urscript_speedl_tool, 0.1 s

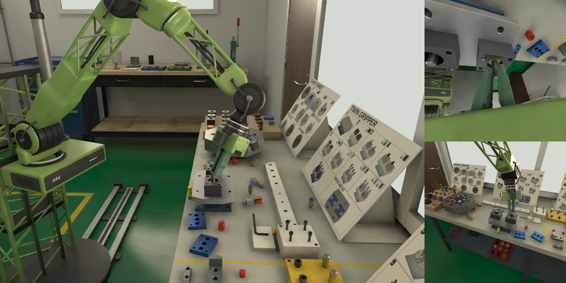R 6 424 846, -41 88 -22, 47 0 -88, 11. Camera 535, 0 35 94, 100 0 0

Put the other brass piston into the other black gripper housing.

speedl(in_tool([0.007, -0.002, 0.023, 0.00, 0.00, 0.00]), a=5)
rq_move(238)
